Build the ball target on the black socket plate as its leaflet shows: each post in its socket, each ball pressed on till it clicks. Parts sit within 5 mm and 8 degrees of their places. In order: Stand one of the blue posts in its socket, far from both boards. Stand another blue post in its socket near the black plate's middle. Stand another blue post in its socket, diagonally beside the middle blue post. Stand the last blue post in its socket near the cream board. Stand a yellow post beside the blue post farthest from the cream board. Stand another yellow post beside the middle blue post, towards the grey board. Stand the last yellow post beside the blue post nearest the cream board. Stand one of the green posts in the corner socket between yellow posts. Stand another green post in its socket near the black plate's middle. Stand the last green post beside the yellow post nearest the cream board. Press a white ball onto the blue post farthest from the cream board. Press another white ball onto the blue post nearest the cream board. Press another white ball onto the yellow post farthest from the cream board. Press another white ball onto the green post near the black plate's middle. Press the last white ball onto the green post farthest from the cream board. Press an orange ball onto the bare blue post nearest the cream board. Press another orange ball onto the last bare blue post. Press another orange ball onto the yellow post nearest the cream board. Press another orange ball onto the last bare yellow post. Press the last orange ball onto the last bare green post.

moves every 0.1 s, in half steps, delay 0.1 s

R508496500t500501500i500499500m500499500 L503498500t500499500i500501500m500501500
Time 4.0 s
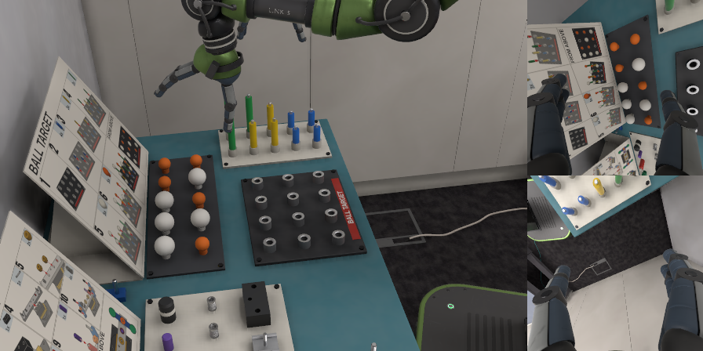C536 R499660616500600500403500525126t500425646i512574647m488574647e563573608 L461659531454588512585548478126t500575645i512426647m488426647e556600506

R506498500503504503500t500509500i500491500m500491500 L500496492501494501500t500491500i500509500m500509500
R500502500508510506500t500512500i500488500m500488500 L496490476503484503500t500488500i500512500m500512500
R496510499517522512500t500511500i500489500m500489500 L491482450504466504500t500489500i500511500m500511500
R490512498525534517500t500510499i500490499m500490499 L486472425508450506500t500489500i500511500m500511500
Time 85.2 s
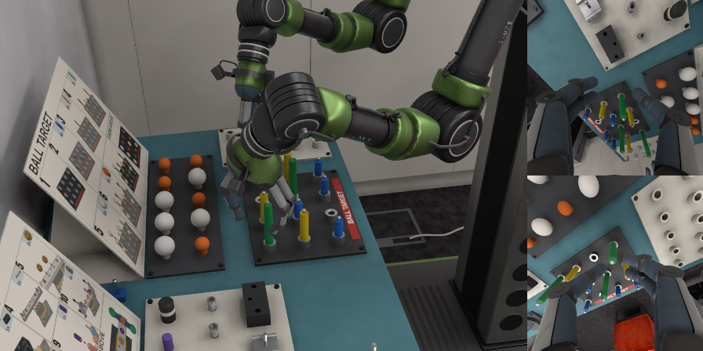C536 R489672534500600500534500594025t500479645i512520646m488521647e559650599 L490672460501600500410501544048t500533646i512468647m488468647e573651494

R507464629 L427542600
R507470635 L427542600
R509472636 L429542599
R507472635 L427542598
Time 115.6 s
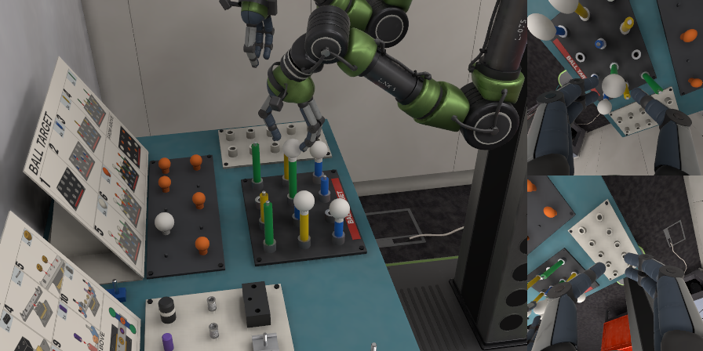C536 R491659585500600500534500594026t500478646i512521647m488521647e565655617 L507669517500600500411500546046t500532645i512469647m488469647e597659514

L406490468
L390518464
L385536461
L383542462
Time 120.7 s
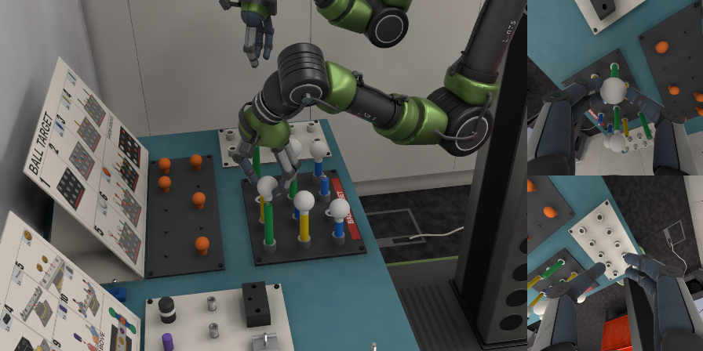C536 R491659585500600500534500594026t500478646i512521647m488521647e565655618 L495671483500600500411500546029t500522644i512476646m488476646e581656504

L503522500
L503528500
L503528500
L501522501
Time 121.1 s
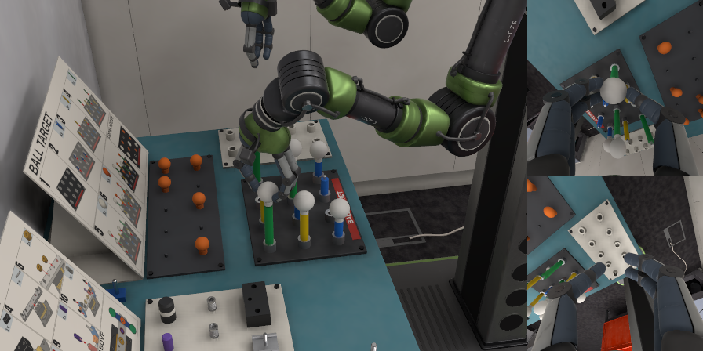C536 R491659585500600500534500594026t500478646i512521647m488521647e565655618 L495674482500600500411500546029t500522644i512476646m488477646e583656505

hold
L503518500t500481493i500515496m500514496
hold
hold
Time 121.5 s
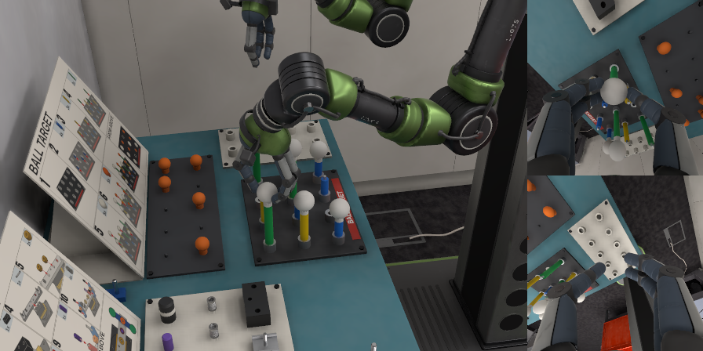C536 R492659585500600500534500594026t500478646i512521647m488521647e565655618 L495675482499600499411500546029t500523644i512477646m488477645e583656505

L503512500t500486495i500512497m500511497
L504506501t500495499i500504499m500504499
L503502500t500501500i500499500m500499500
L503496500t500502500i500498500m500498500
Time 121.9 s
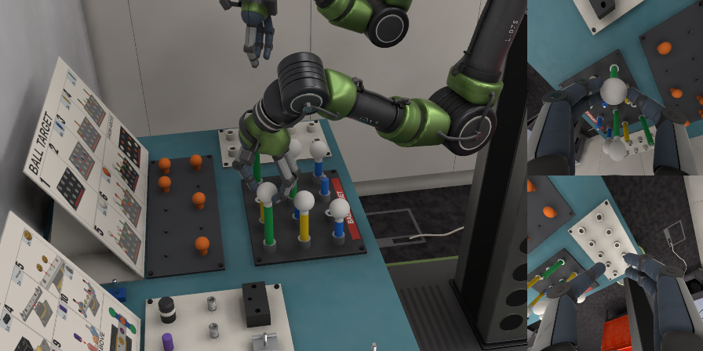C536 R491659585500600500534500594026t500478646i512521647m488521647e565655618 L495675483500600500411500546030t500524644i512476646m488476645e583656505

L503492500t500503500i500497500m500497500
L504486501t500504500i500496500m500496500
L504470501t500507501i500494501m500494501
L500454506
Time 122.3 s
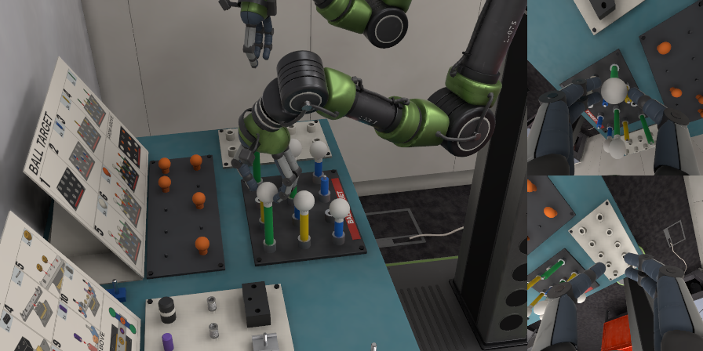C536 R491659585500600500534500594026t500478646i512521647m488521647e565655617 L495673482500600500411500546038t500528644i512472646m488473645e582656505

L481446521
L457450542t500502500m500498500
L437486561
L425524575t500501500m500499500
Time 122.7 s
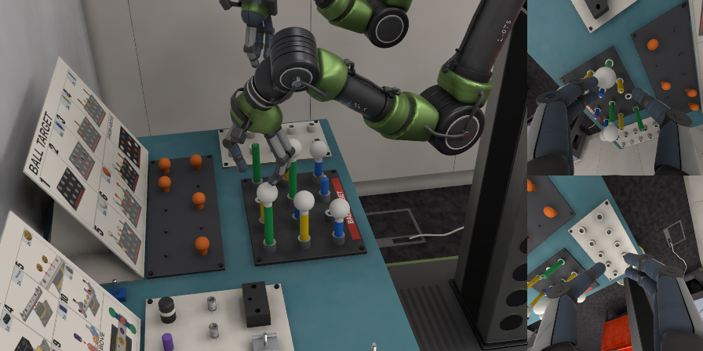C536 R491659585500600500534500594026t500478646i512521647m488521647e565655617 L491665487500600500411500546047t500533645i512468647m488468646e577654504

L419554580
L419562580
L418566582
L419568580
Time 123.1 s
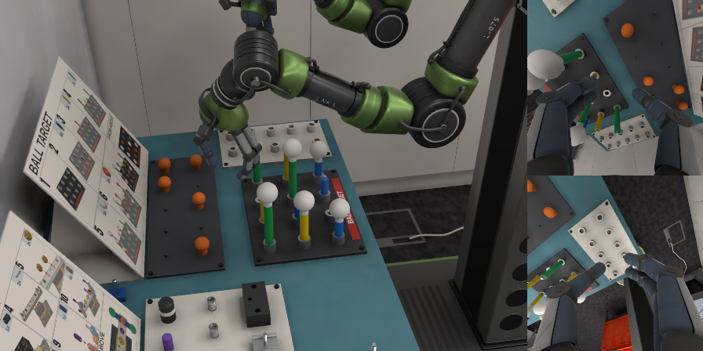C536 R491659585500600500534500594026t500478646i512521647m488521647e565655617 L476674501501600500411501546048t500533645i512468647m488468646e570652507

L422572578
L429578571
L449588551
L471594531
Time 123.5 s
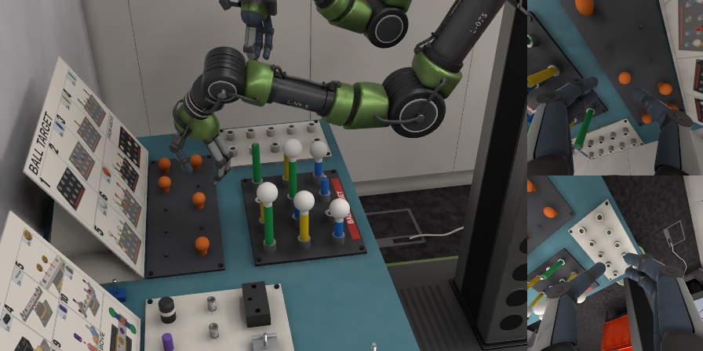C536 R491659585500600500534500594026t500478646i512521647m488521647e565655617 L462687514501600500411501546048t500533645i512468647m488468646e563649511

L490584513
L499564501
L501536499
hold
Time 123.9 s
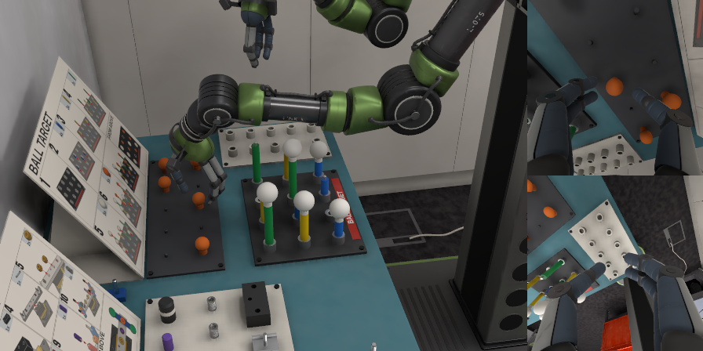C536 R491659585500600500534500594026t500478646i512521647m488521647e565655618 L459701517501600500411501546048t500533645i512468647m488468646e561648512

L503504500
hold
hold
L500500500t500496500i500505500m500504500
L500502500t500488500i500512500m500512500
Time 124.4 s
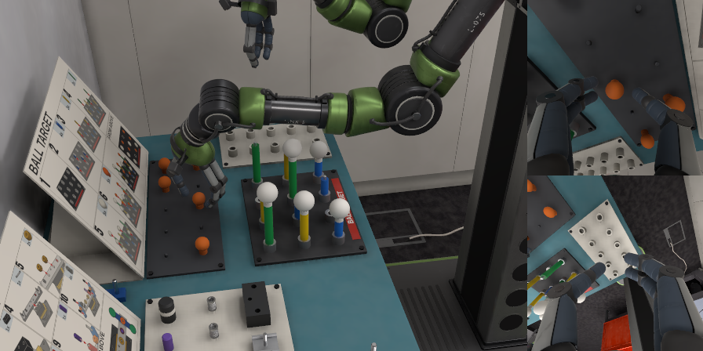C536 R491659585500600500534500594026t500478646i512521647m488521647e565655618 L459703517500600500411500546048t500533645i512468647m488468646e562649512

L500502500i500512500
Lt500489500i500512500m500512500
L501496501t500496500i500506499m500505500
L503488500t500496500i500505499m500505500
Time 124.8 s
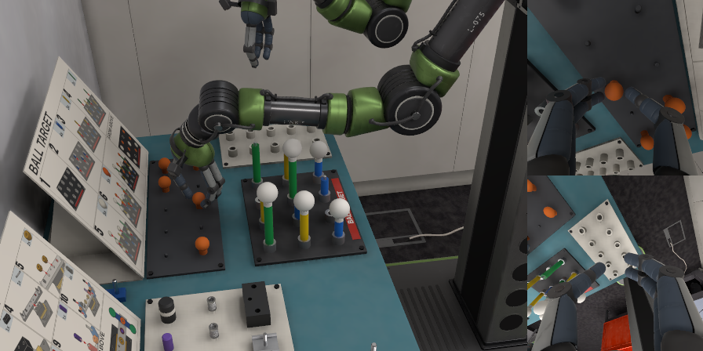C536 R491659585500600500534500594026t500478646i512521647m488521647e565655618 L459703517500600500411500546025t500522645i512480647m488479646e561649512

L503472500t500497499m500502499
L503450500t500489496i500508497m500507497
L503420500t500482492i500514495m500513495
L503394500t500481492i500515495m500514495
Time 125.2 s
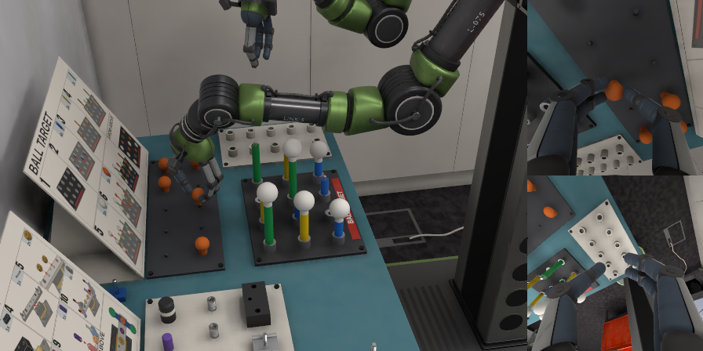C536 R491659585500600500534500594026t500478646i512521647m488521647e565655618 L459699517500600500411500546019t500519645i512483646m488482646e561649512

L511376500i500515495m500514495
L527374502t500483493i500515494
L555388503m500515495
L585408505
